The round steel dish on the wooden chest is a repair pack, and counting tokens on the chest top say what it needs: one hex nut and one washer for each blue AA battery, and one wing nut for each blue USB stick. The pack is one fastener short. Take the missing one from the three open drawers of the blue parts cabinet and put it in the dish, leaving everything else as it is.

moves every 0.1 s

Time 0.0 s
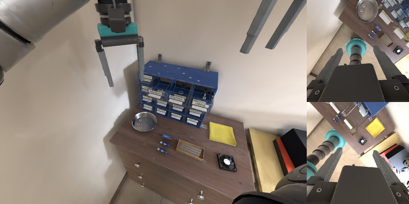C542 R563524324500600500593500536080e594484267 L480548325500600500593500536080e435516284

R500500500500500500460
R500504502501501502460
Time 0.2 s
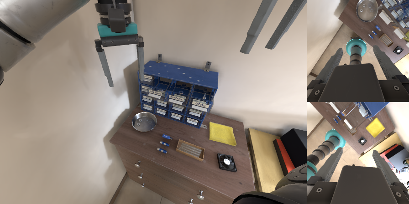C542 R563524324500600500593500536074e594484267 L480548325500600500593500536080e435516284

R500509506503502505460
R501516510505503508460
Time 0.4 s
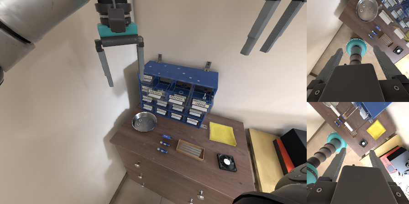C542 R563527326495600503594504534056e596486267 L480548325500600500593500536080e435516284

R500520512507505511462
R500523514509506513500
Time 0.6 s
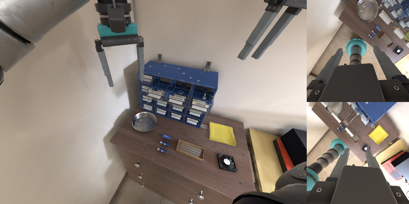C542 R563530328489599507594509532043e600492267 L480548325500600500593500536080e435516284

R500525515509506514500
R499526516509506514500e519540493
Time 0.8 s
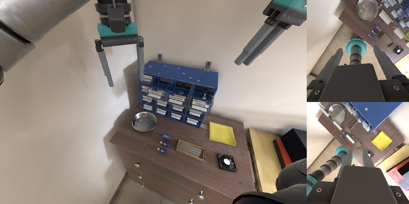C542 R563537332476596517594519528023e606501266 L480548325500600500593500536080e434516284

R496526517509506514500e514528486
R496525516508507511500e508514485
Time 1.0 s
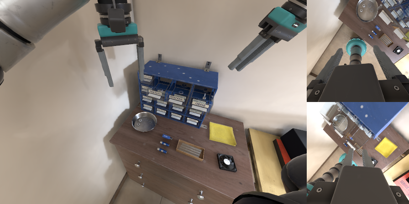C542 R563541335469592523593525526023e609508263 L480548325500600500593500536080e434516284

R497523514505509506500e503505491
R498522514501512499500
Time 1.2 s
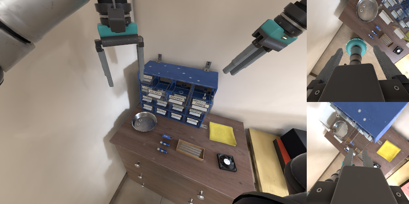C542 R562546338466590529593529521023e609509261 L480548325500600500593500536080e434516284

R498521513498514494500
R498520512496515491500
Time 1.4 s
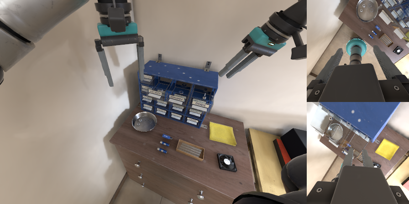C542 R561552341475592530597524508023e609509264 L480547325500600500593500536080e435516284

R498520512496515490500
R497518512497514491500
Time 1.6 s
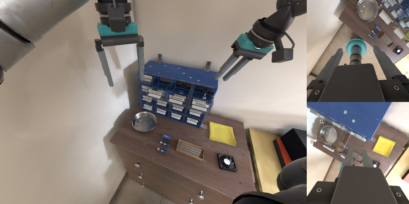C542 R561556344486594530599516496023e608510270 L480547325500600500593500536080e435516284

R498514510497512493500
R499512508497511494500
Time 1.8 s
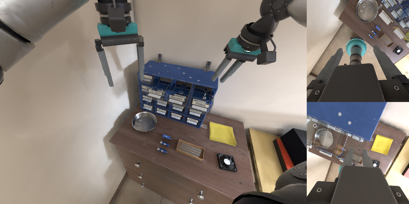C542 R560559346493596528599511487023e606513275 L480547325500600500593500536080e435516284

R499513508497512494500
R497516511497513492500
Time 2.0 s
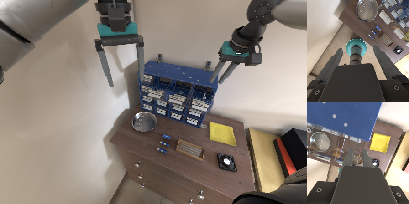C542 R560562348500596526597506478023e603508279 L480547325500600500593500536080e435516284

R495518512496514491500
R495518510496513492500
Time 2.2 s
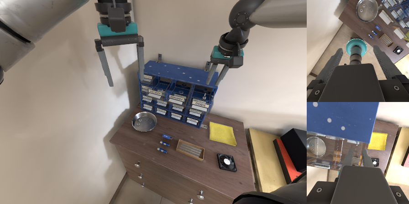C542 R559566351510597523594498467023e597500284 L480547325500600500593500536080e435516284

R496514508497511494500
R498510505498508496500
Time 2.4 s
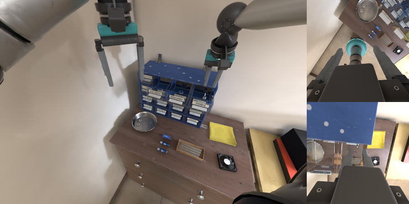C542 R558569352516597520592493460023e591496289 L480547325500600500593500536080e435516284

R499506503499505497500
hold
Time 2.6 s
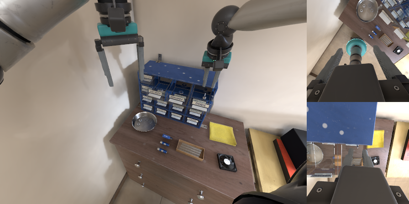C542 R558570353518597518590491457023e589494291 L480547325500600500593500536080e435516284

hold
hold
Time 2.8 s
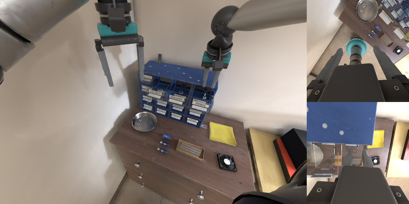C542 R558570353518597519590491457023e588494291 L480547325500600500593500536080e435516284

R501502500
R501510501
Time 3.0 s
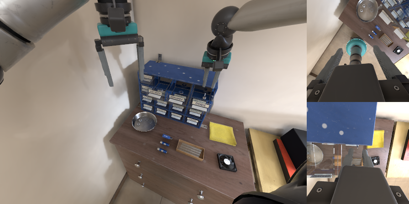C542 R558570353518597519590491458023e588494291 L480547325500600500593500536080e435516284

R503519503501500500500
R504526505502500499500
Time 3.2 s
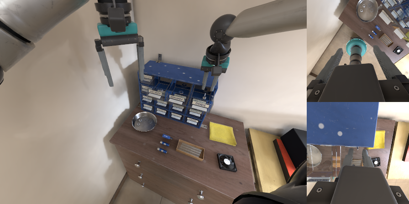C542 R559575354518596520590492457023e588496292 L480547325500600500593500536080e435516284

R505530506
R504526505
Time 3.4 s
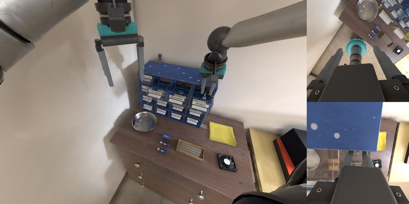C542 R560582355519596520590491457023e588498294 L480547325500600500593500536080e435516284

R503519504
R502514502
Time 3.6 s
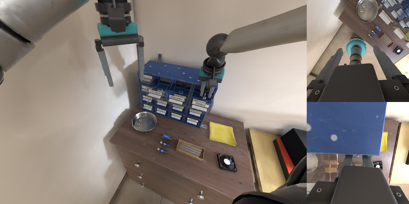C542 R561586356519596520590491457023e587499295 L480547325500600500593500536080e435516284

R502512501
R501507501
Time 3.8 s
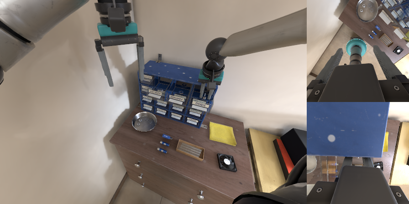C542 R561588356519596520590491457023e587500296 L480547325500600500593500536080e435516284

R501502500
hold
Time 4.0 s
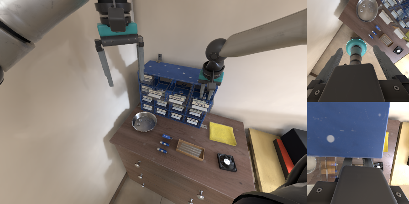C542 R561588356519596520590491457023e587501296 L480547325500600500593500536080e435516284

hold
R500500500500500500477
hold
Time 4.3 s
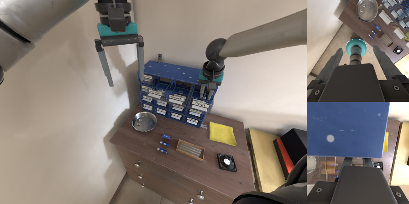C542 R561588356519596520590491457023e587501296 L480547325500600500593500536080e435516284

hold
hold
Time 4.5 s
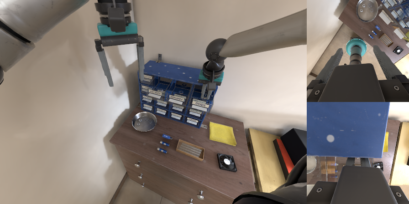C542 R561588356519596520590491457012e587501296 L480547325500600500593500536080e435516284

hold
hold
R500499499
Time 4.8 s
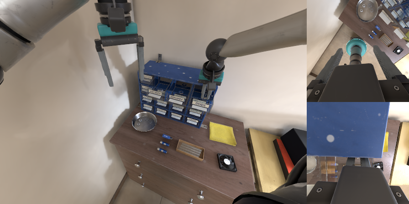C542 R561588356519596520590491457012e587501296 L480547325500600500593500536080e435516284

R497493495
R494484490
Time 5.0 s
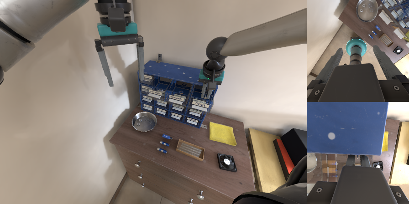C542 R560586354519596520590491458012e588500295 L480547325500600500593500536080e435516284

R491473486
R491466486
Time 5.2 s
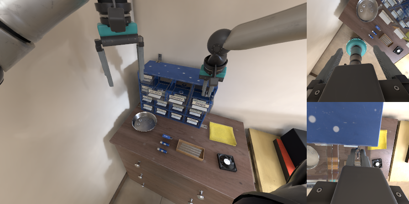C542 R558579351519596521590492457012e589498293 L480547325500600500593500536080e435516284

R493467489
R495475494
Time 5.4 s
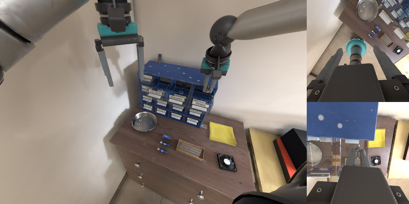C542 R557573349519596521590492457012e590495290 L480547325500600500593500536080e435516284

R497487497
R499496499
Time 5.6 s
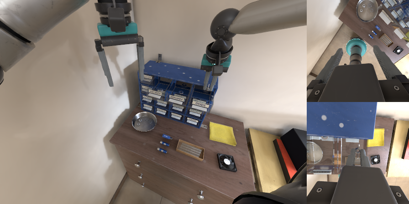C542 R556571349519596520590491457012e590494289 L480547325500600500593500536080e435516284

hold
hold
R509497491497499503500
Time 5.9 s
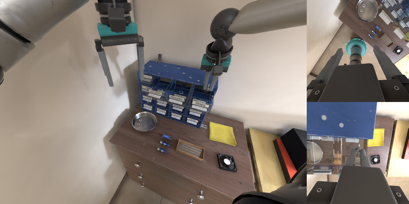C542 R556570349519596520590491457012e589494289 L480547325500600500593500536080e435516284

R517496482495499507500
R517498479494499508500
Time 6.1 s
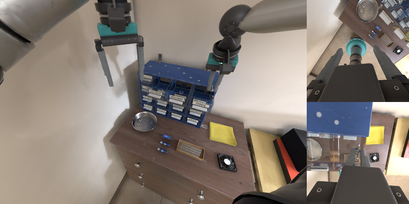C542 R559570346516597518591493458012e596498284 L480547325500600500593500536080e435516284

R513501480494499506500e524531485
R511501481495499505500
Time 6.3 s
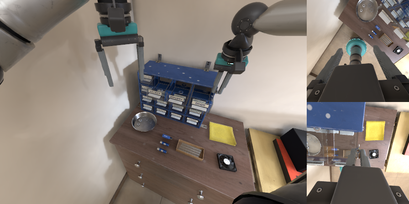C542 R563570341508599513591498460012e601505281 L480547325500600500593500536080e434516284

R511502481495499505500e517528485
R510505478494499505500e511509482
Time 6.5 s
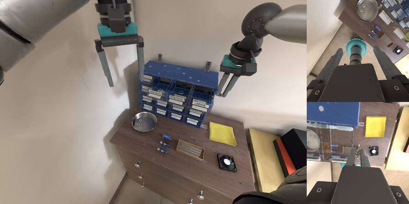C542 R564570337505599511592500460012e605512278 L480548325500600500593500536080e435516284

R507510473493499506500e506487477
R505514468493499507500e504477472
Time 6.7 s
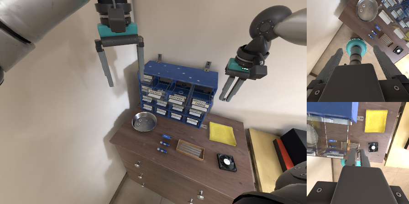C542 R567572331499600505592502461012e606510273 L480548325500600500593500536080e435516284

R501520464493499508500
R492528462493499508500
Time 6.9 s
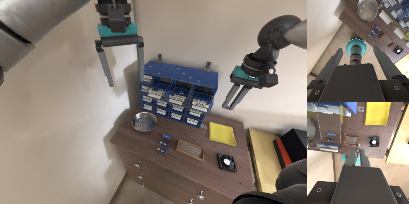C542 R567576323494600500592506462012e607505267 L480548325500600500593500536080e435517284

R481535463494500507500
R472538471495501505500
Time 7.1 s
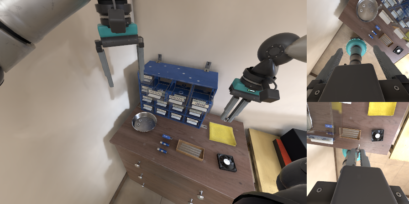C542 R565582317489599496592508462012e607505265 L480548325500600500593500536080e434517284

R466539480496501503500
R461539488498502501500
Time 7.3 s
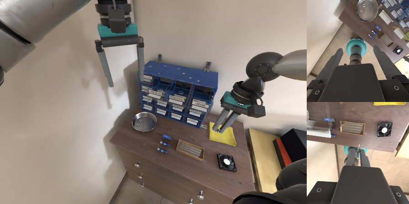C542 R556592311486599492591510461012e607509269 L480548325500600500593500536080e435517284

R458536494500503499500
R457533499502503497500
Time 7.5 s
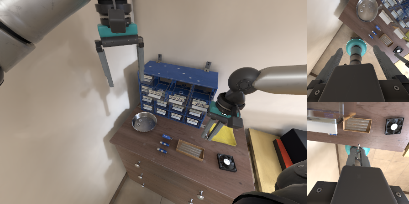C542 R547601309486599492591509459012e607520276 L480548325500600500593500536080e434516284

R457530505503504495500
R457527511505505494500e467585531
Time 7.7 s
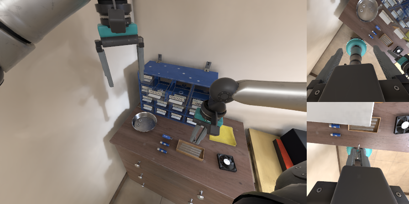C542 R538607309490599494590507457012e604539283 L480548325500600500593500536080e434517284

R456525517506505492500e455572532
R456523521507505491500
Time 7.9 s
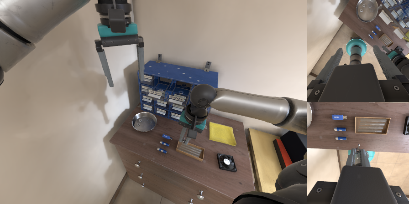C542 R528613313495600498588504453012e594555290 L480548325500600500593500536080e434516284

R456521524508506491500
R457519527509506490500
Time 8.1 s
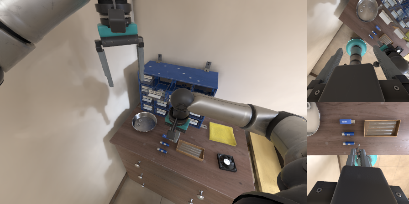C542 R521616317500600502587501451012e582566296 L480548325500600500593500536080e435516284

R458518530508505490500e440521524
R461516534508505491500e443510522
